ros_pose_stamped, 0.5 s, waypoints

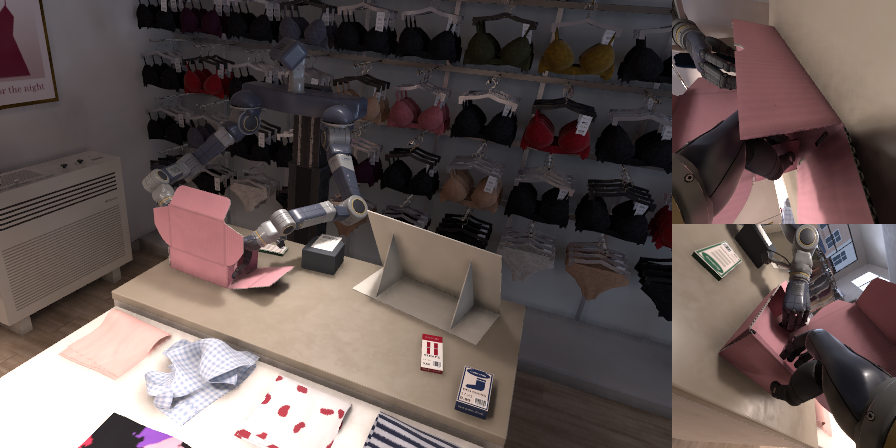R 614 -82 64, 30 21 -93, -1 98 22, 40, tips 16 22 124, 21 75 125, 4 81 125, -13 76 122, -28 78 109. L 647 123 24, 74 4 -67, -6 100 0, 0, tips 16 -31 122, 21 -45 124, 4 -43 123, -11 -43 120, -28 -49 110. Base. Camera 1717 938 820, -84 -36 -41, -42 90 7
right_pose: {position: {x: 0.6143, y: -0.0815, z: 0.0645}, orientation: {x: 0.013, y: 0.982, z: 0.111, w: 0.150}}
right_gripper: {position: 0.0403}
right_thumb: {thumb_x: 0.0158, thumb_y: 0.0225, thumb_z: 0.1239}
right_index: {index_x: 0.0211, index_y: 0.0747, index_z: 0.1251}
right_middle: {middle_x: 0.0041, middle_y: 0.0808, middle_z: 0.1251}
right_ring: {ring_x: -0.0126, ring_y: 0.0759, ring_z: 0.1219}
right_little: {little_x: -0.0277, little_y: 0.0777, little_z: 0.1092}
left_pose: {position: {x: 0.6475, y: 0.1226, z: 0.0235}, orientation: {x: -0.027, y: 0.914, z: 0.011, w: 0.404}}
left_gripper: {position: 0.0000}
left_thumb: {thumb_x: 0.0162, thumb_y: -0.0314, thumb_z: 0.1224}
left_index: {index_x: 0.0210, index_y: -0.0447, index_z: 0.1237}
left_middle: {middle_x: 0.0044, middle_y: -0.0429, middle_z: 0.1230}
left_ring: {ring_x: -0.0114, ring_y: -0.0432, ring_z: 0.1203}
left_little: {little_x: -0.0277, little_y: -0.0486, little_z: 0.1095}
base: {forward: 0.0000, left: 0.0000, turn_left: 0.000}

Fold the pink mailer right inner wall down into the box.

right_pose: {position: {x: 0.6198, y: -0.0977, z: 0.0324}, orientation: {x: -0.027, y: 0.990, z: -0.002, w: 0.140}}
right_gripper: {position: 0.0339}
right_thumb: {thumb_x: 0.0153, thumb_y: 0.0239, thumb_z: 0.1232}
right_index: {index_x: 0.0210, index_y: 0.0673, index_z: 0.1243}
right_middle: {middle_x: 0.0041, middle_y: 0.0768, middle_z: 0.1251}
right_ring: {ring_x: -0.0126, ring_y: 0.0699, ring_z: 0.1219}
right_little: {little_x: -0.0277, little_y: 0.0719, little_z: 0.1092}
left_pose: {position: {x: 0.6446, y: 0.1193, z: 0.0175}, orientation: {x: -0.023, y: 0.915, z: 0.010, w: 0.402}}
left_thumb: {thumb_x: 0.0186, thumb_y: -0.0534, thumb_z: 0.1137}
left_index: {index_x: 0.0181, index_y: -0.0280, index_z: 0.1148}
left_middle: {middle_x: 0.0047, middle_y: -0.0408, middle_z: 0.1216}
left_ring: {ring_x: -0.0114, ring_y: -0.0431, ring_z: 0.1203}
left_little: {little_x: -0.0276, little_y: -0.0486, little_z: 0.1095}
